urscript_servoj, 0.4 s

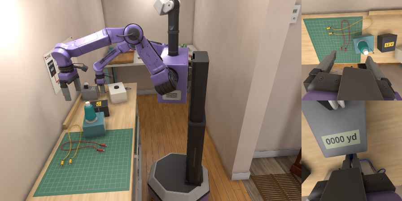R joints 118 -11 1 63 22 -63 12, 621 -151 48, 0 0 -100, 22 -98 0, 10. L joints 154 -4 -23 82 40 -90 3, 528 363 308, 0 0 -100, 0 -100 0, 94. Torso joints 757. Base. Camera -46 1185 770, 18 -85 -50, -98 -18 -5
servoj([2.0567, -0.1905, 0.0239, 1.1061, 0.3822, -1.1044, 0.2086]) # right
rq_move(227) # right
servoj([2.6896, -0.0667, -0.4083, 1.4282, 0.7039, -1.5768, 0.0602]) # left
rq_move(0) # left
set_torso([0.757])
set_base([0.000, 0.000, 0.0000])

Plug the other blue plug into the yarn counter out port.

servoj([2.0586, -0.1995, 0.0276, 1.1079, 0.3841, -1.1037, 0.2173]) # right
rq_move(254) # right
set_base([0.000, 0.000, -0.0004])
